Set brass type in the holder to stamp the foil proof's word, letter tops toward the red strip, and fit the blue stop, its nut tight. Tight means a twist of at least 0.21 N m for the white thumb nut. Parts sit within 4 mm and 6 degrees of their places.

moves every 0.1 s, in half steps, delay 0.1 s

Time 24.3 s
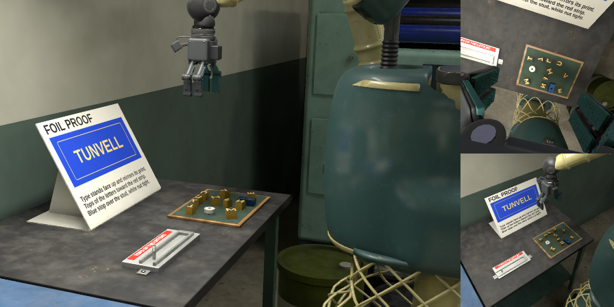C513 R479555657500600500533499594112e578451706

hold
B496500505
B484500517
B470499533
R508496492 B458498547
B450497556
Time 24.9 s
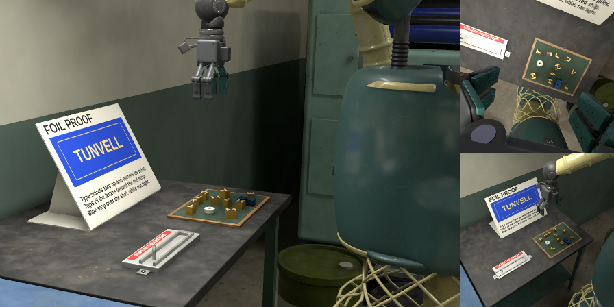C513 R488555644501600500526500597112e581451702

B445497561
B444497561
R504496500 B449497556
B456498546
R496502502 B468499532
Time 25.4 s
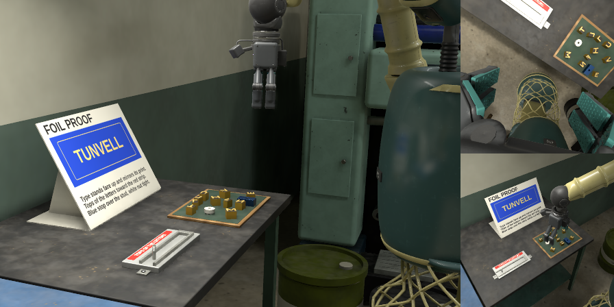C513 R521555609500600501504499600112e599451687

R496502504 B483500517
R494502504
hold
hold
hold
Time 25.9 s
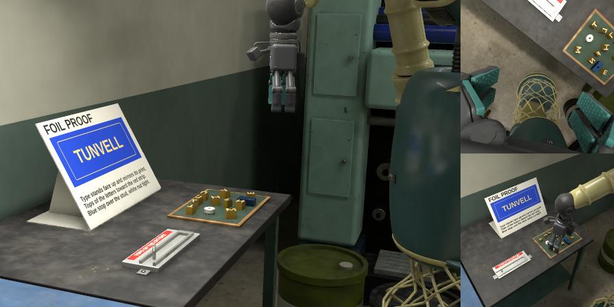C513 R528555604500600501500499600112e605451684

R490506508500500500460e475506521
R471520521500496500460e444514547
R452542536498488500460e413526568
R444558547498480500460e407532563
R438570551500466500460e412538552
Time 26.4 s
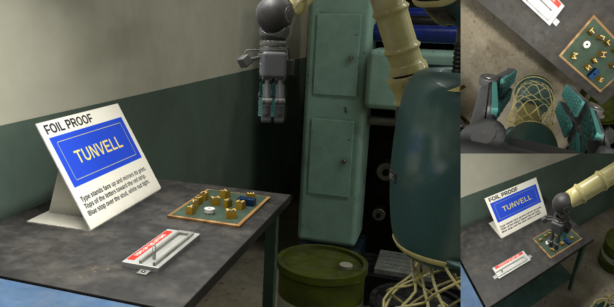C513 R521562609500600500493500600063e593454693

R434576551500454500465
R431580553500446502500
R429578556500446502500
R433578555500446502500
R433578553500444502500
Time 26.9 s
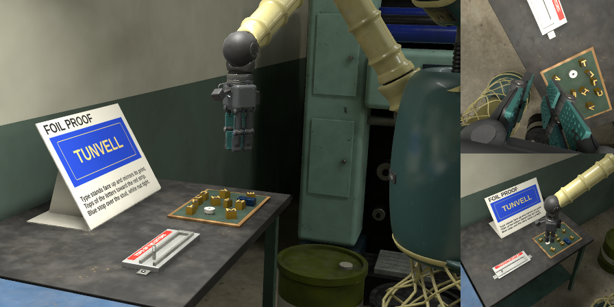C513 R502583624501600500449500586025e569467707

R431578553500444502500e434556539
R431580555500444502500e436562539
R431578555500446502500e436568545
R433578555500450502500e440572545
R438578549500462502500e448566535
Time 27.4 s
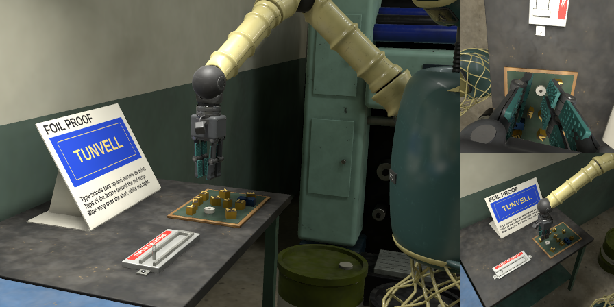C513 R483605639501600500413501549025e549485720

R448576541500472502500e457558522
R465558526502484504500e470540509
R483542515e482524501
R492520504500500502500e492508498
R498504500e498500498
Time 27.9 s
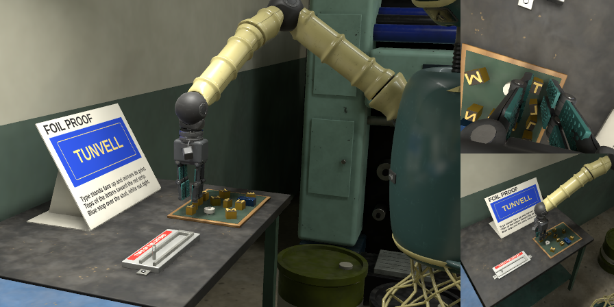C513 R473622648500600500405500532025e538499725

Re502498498
hold
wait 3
R502498500
hold
hold
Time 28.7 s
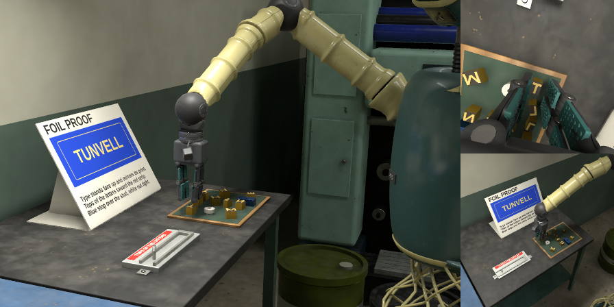C513 R473622648500600500405500533025e538499725

hold
R502502502500506500500
R504506506500510500500
R504512506
R502518502500502500500
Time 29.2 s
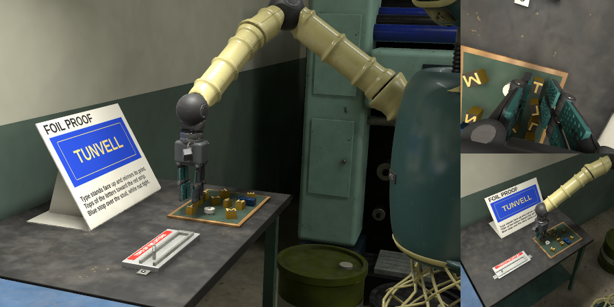C513 R473623648500600500407500537025e538499725

R500524500
R500524500
R502520500
R502516498
R500508498
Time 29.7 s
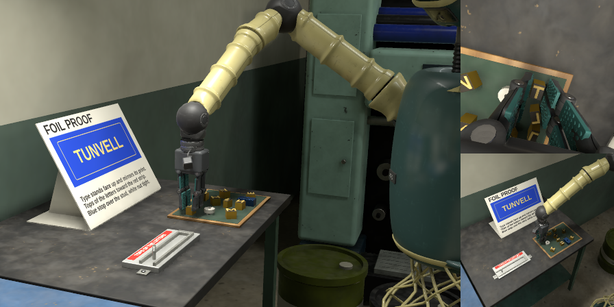C513 R473629649500600500407500537025e536501724

R500504500500500500484
hold
hold
hold
R500496498
R500480498
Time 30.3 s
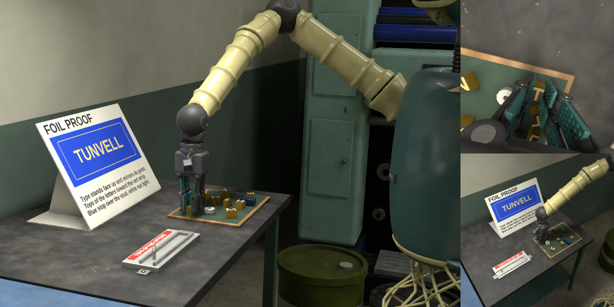C513 R473630649500600500407500537018e536501723

R500462494500502500500
R501456470500512500500e507482484
R499462442500528498500e502482452
R496478422500556498500e502478416
R496492414500580500500e503476394
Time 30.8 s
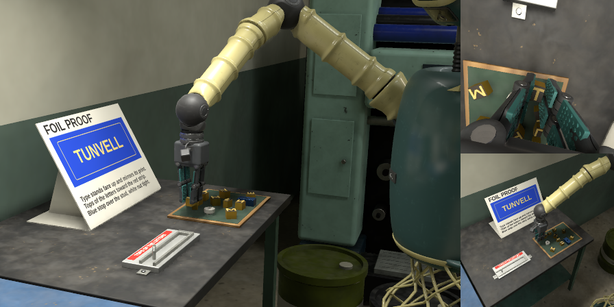C513 R473621640500600500415500552018e538496713

R498500418500588500500e507478388
R498502418500592500500e512480385
R496502418500592500500e516486385
R496502414500592500500e518492383
R498504416500586500500e519500389
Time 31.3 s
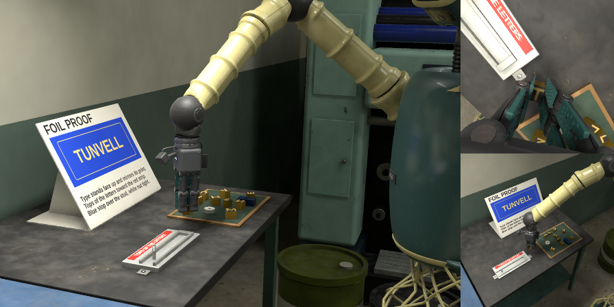C513 R472621619500600500476500597018e540492687

R498506420500574500500
R499508434498548502500
R498510454498524502500
R499506478
hold
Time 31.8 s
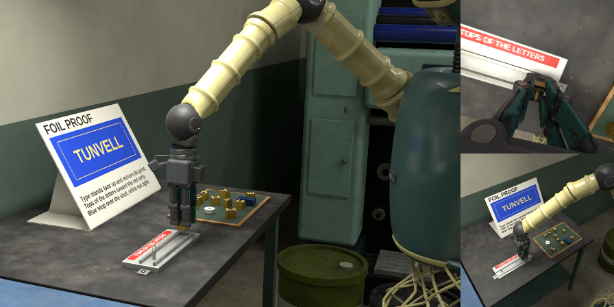C513 R471623599500600500533500595018e544494663

hold
hold
R500508504
R498518508
R500520508
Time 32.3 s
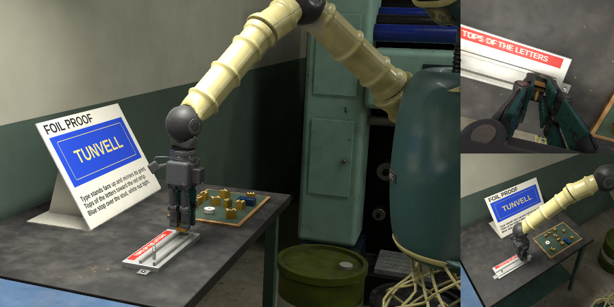C513 R471624599500600500533500594018e544494663

R500516504
R502512502
R502508504
R502504504
R502504504
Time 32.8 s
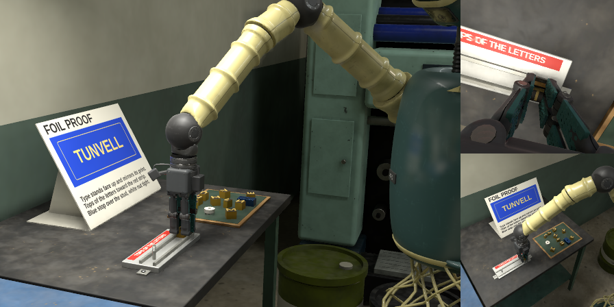C513 R471628600500600500533500594018e543496663

hold
R502504504502500498500
hold
hold
R500498500500500500500
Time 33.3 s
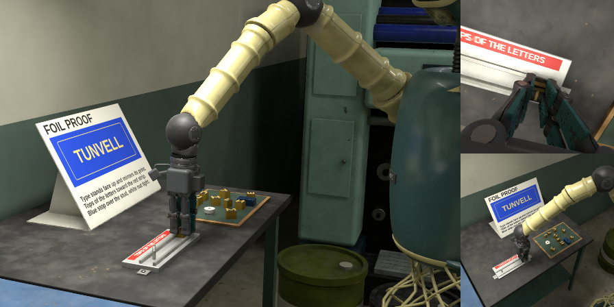C513 R471628600499600500533500595018e543496663

hold
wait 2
R500500502500500500514
R500500502500500500507
hold
hold
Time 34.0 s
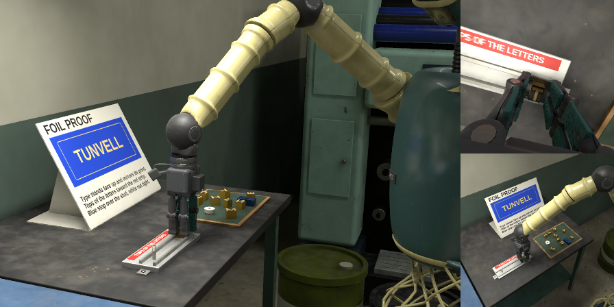C513 R471628601500600500533500595028e543496663

hold
hold
R502494502
R502476506
R505464524500496500500
R509466558500486500500
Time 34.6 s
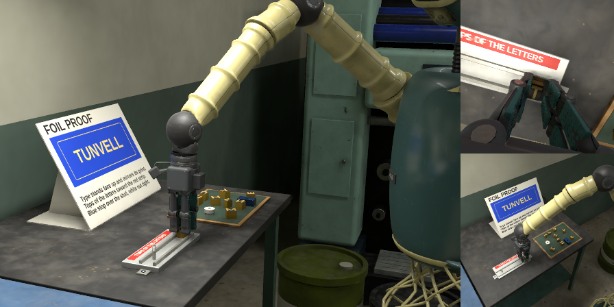C513 R472626601500600500533500595026e544494664

R510476590500470498500
R511486610502446498500e494480614
R512492620502426500500
R512494622500416500500
R514494621500412500500
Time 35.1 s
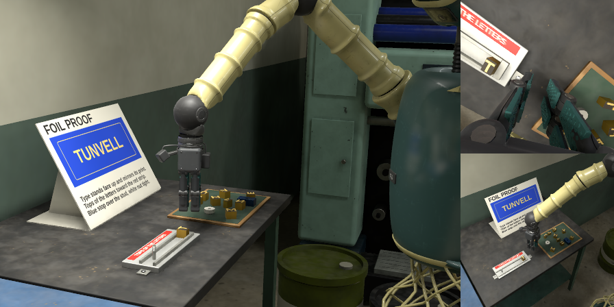C513 R474620626500600500493500600026e544487689

R514496623502412500500e503512650
R514496621502412500500
R512496622502412500500
R512498620502418500500e523532639
R514504613502432500500
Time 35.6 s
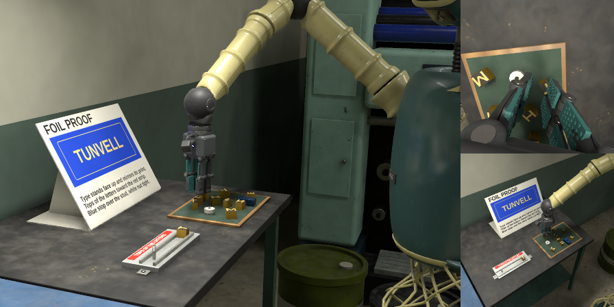C513 R478619660500600500420500561026e546491730

R511512600502452500500
R507520566500476500500
R504524534502492500500
R501514512502498500500
hold
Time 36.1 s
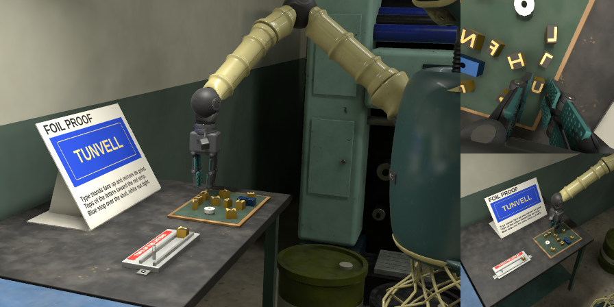C513 R480623682500600500403500526026e551497752

hold
R502508498500506500500
R502516496500512498500
R502520496e490508494
R500518498e492508498
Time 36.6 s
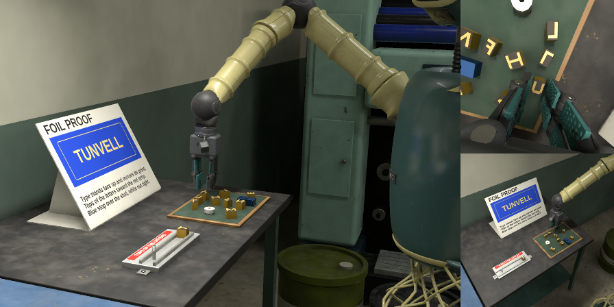C513 R481625682500600500405500530026e550498751

R500514500e494506498
R500508500e496504498
R500506500e498502498
R500504500500502502484e498502500
hold
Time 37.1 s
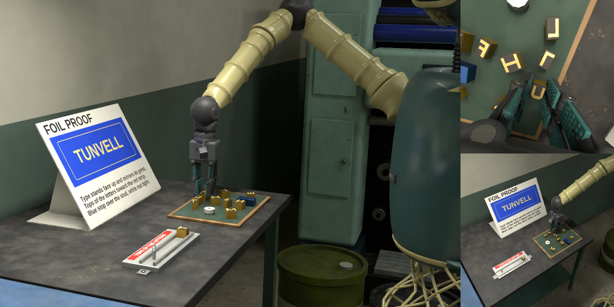C513 R481629682501600500405501531026e549499751

R502498498500500500500
hold
R500496500
R500480500
R500462494
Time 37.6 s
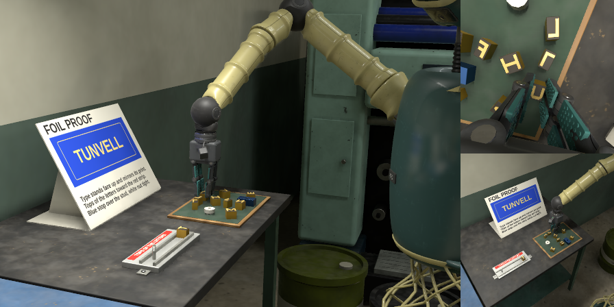C513 R481628682500600500405500531020e549499751

R496454468500504500500
R493460438502512500500
R487474406502528500500e476478419
R484488387500548500500
R484496383498562500500
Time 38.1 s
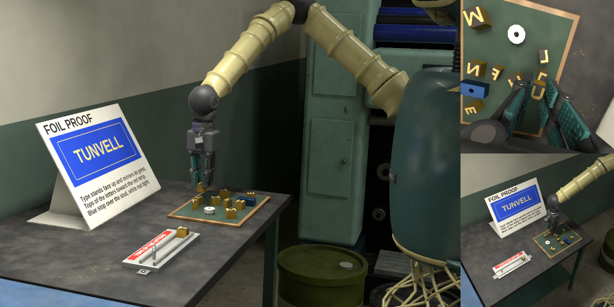C513 R479619669500600501409500542020e548494741

R484500381498572500500
R484500381500576500500e484486369
R484498379500576500500
R486498381498576500500
R486498381498576500500
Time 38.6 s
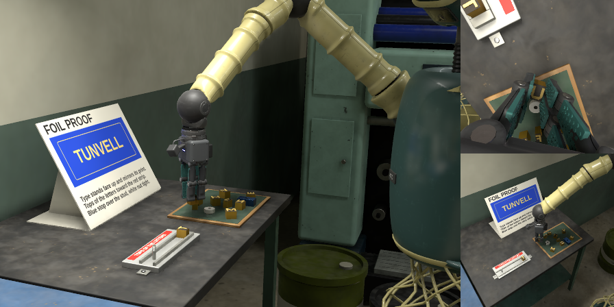C513 R474619637501600501456499590020e543489704

R484500383500576500500e504508374
R482500385500572502500e506516380
R485502389498558502500
R487502397498542500500
R490506422498524500500
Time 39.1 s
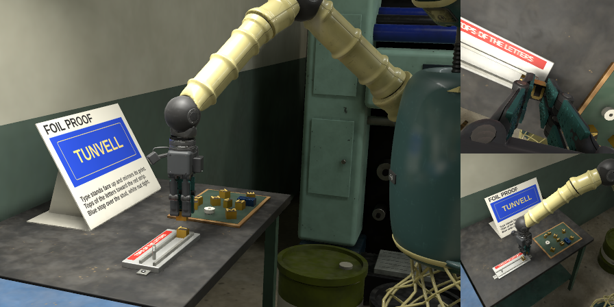C513 R470619604501600501522499598020e544492669

R492510452
R497508480498502502500
R500502496
hold
hold
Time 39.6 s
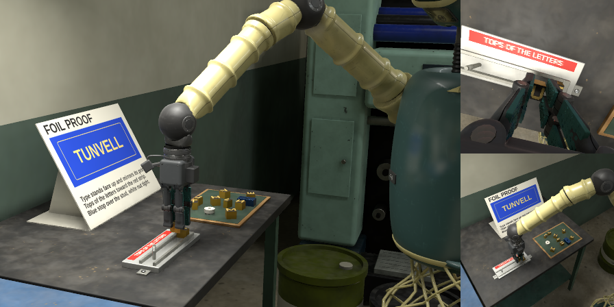C513 R469621591500600500533500594020e544497658

hold
hold
hold
R498500500
hold
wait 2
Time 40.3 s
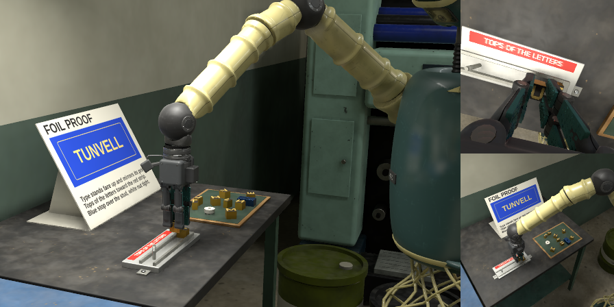C513 R468621592500600500533500594020e543497658

R500506500
R498516498502498500500
R496522498e484516503
R498522500e481516513
R500518502e485514515
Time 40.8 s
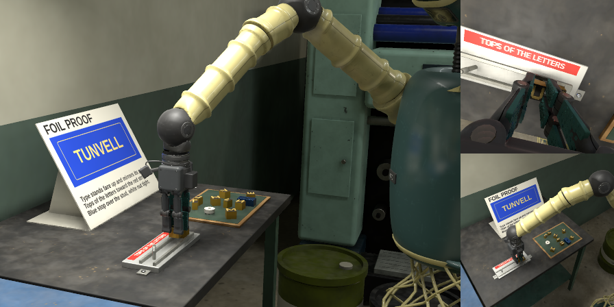C513 R468624591500600501532499595020e542499658

R502516500e487514513
R502516498
R502518498
hold
hold
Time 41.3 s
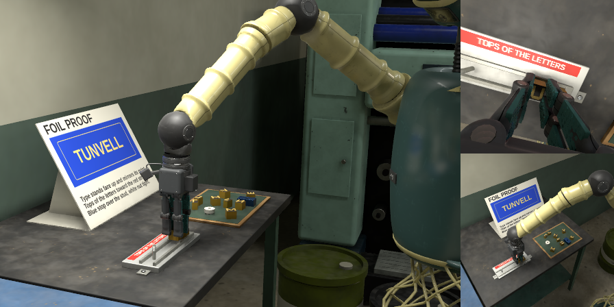C513 R468626592499600501532499595020e540501660

R502506500
R502498500498502498500
R504496500
hold
R500502500
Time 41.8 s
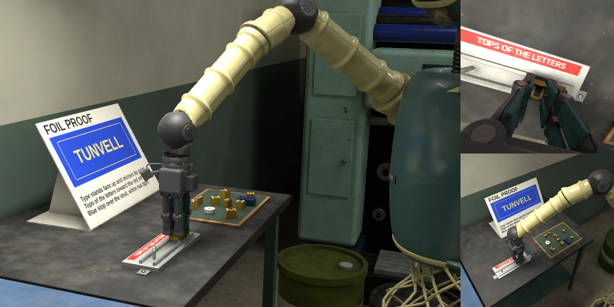C513 R468626591500600500533500594020e540500661

R500508500
R500510500
R498510500
R498508500
hold
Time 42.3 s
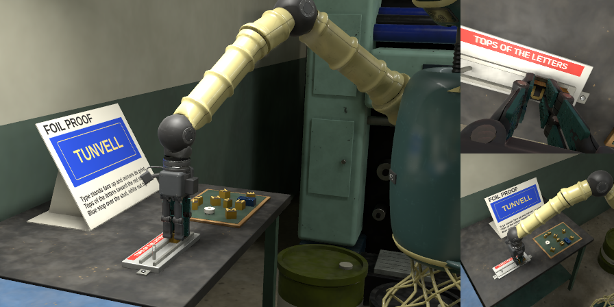C513 R468628591500600500533500594020e539501661

hold
R500500500500500500500
hold
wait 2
R500500500500500500514
R500500500500500500507
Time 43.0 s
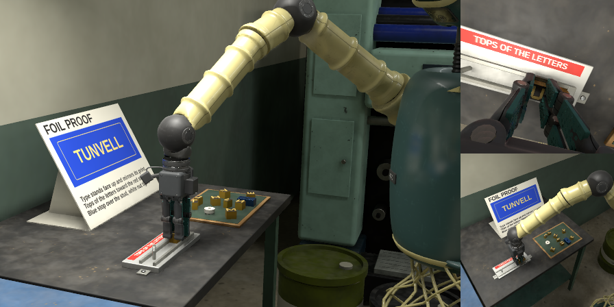C513 R468628591501600500533500594020e539502661

hold
hold
R502494502
R502478504
R511466517500492502500
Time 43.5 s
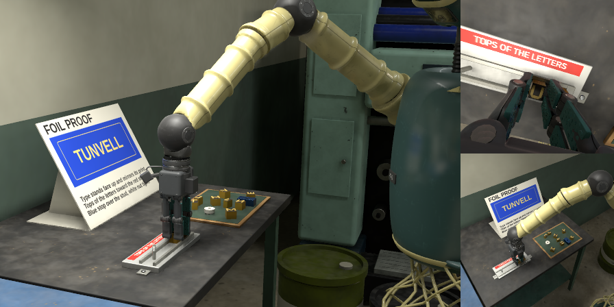C513 R468627592501600500533500594027e539501661

R528466547502476502500
R541474570500456500505
R546484574500430500500e499472600
R543494570500410500500
R539498564502404498500
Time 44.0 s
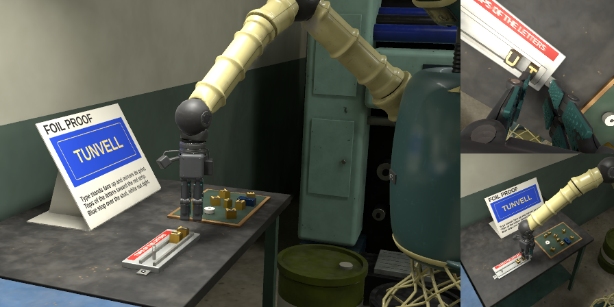C513 R478620607499600500491500600032e542492677

R537498560502404498500
R537498558500404500500e489510605
R537498560500404500500e489516609
R537498562502406500500e493520602
R537498560502406500500e497522600
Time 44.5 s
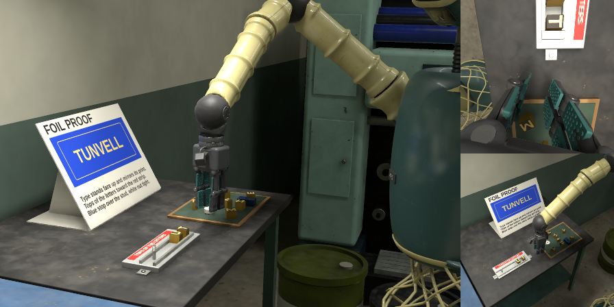C513 R488620624500600500414500552032e539493706

R537498556500406500500e501526598
R539498558500404498500e503528596
R537498560502406498500e505530594
R537498560502404500500e509532594
R539498560500404500500e514534591
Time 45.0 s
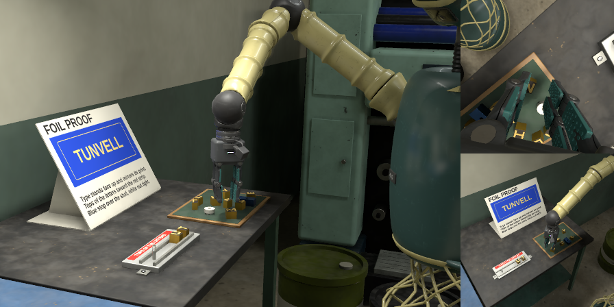C513 R498619641500600500407500463032e540500733

R539500564500410500500e520534589
R544506572502416500500e526534591
R543514568502432500500e526530581
R532522548500462500500e517524553
R517522527500486498500
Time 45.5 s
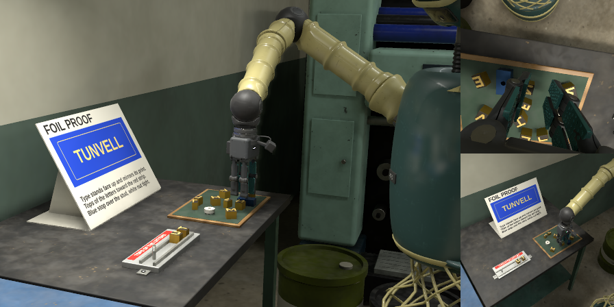C513 R509621659499600500457500410032e546509758

R506514510502496498500
R502504502
hold
hold
R500508498
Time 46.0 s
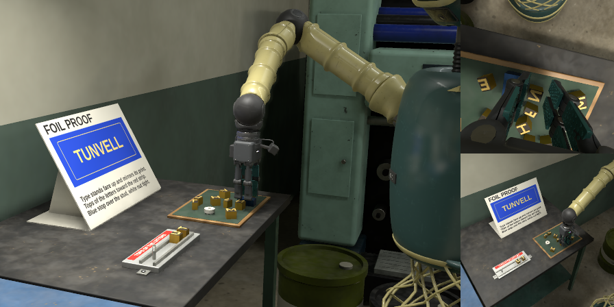C513 R511623661500600500461500408032e547511762

R498518498500502500500
R498522500
R500520500
R502516500
R500512500
